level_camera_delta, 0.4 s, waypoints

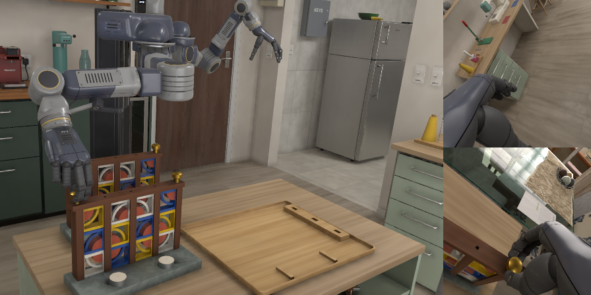R -278 377 862, 1 100 0, 64 0 -77, 18, tips 16 30 124, 24 62 125, 7 63 125, -10 40 61, -21 40 55. L 200 159 1933, 0 100 0, -100 0 9, 96, tips 15 12 123, 21 -106 124, 4 -106 125, -13 -107 122, -28 -104 102. Base. Camera 604, 2 28 96, 100 -7 0

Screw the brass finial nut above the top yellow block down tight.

R500499500499518500485t502523492i498489496m499489495r500500497l500501497 L500500500500500500500t500500500 B500500500
